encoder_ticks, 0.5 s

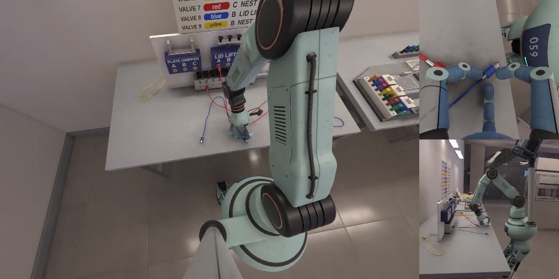R joints -5 37 117 -12 57 -125, 268 -13 16, -58 -22 -79, -67 68 30, 24, tips 0 -20 132, 18 10 133, -18 10 133. Torso joints 285. Base. Head -9 68. Camera 28 201 661, 37 -6 -93, -16 -99 0
1987,2464,3375,1914,2702,628,24,0,-20,132,18,10,133,-18,10,133,285,0,0,2048,1944,2823

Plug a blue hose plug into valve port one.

1990,2479,3368,1917,2700,628,24,0,-20,133,18,10,132,-18,10,132,285,0,0,2048,1944,2823
